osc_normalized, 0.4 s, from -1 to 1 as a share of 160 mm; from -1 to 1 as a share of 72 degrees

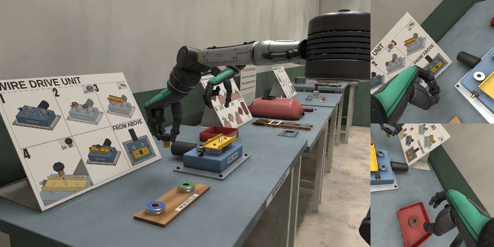R 680 -37 139, 0 0 -100, 67 74 0, 46, tips 15 16 125, 24 78 126, 6 77 126, -10 41 66, -21 39 59. L 586 381 114, 0 0 -100, -100 8 0, 26, tips 15 -27 124, 24 -67 125, 7 -68 125, -10 -43 56, -22 -41 51. Base. Camera 57 1016 319, 58 -79 -20, -80 -59 0

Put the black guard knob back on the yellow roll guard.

[0.000, 0.000, 0.000, 0.000, 0.000, 0.000, 0.02, 0.000, 0.000, 0.000, 0.000, 0.000, 0.000, 0.000, 0.000, 0.000, 0.000, 0.000, 0.000, 0.000, 0.000, 0.000, -0.175, -0.483, 0.100, -0.003, -0.001, 0.148, 0.78, 0.000, 0.000, 0.000, 0.000, 0.000, 0.000, 0.000, 0.000, 0.000, 0.000, 0.000, 0.000, 0.000, 0.000, 0.000, 0.000, 0.000, 0.000]
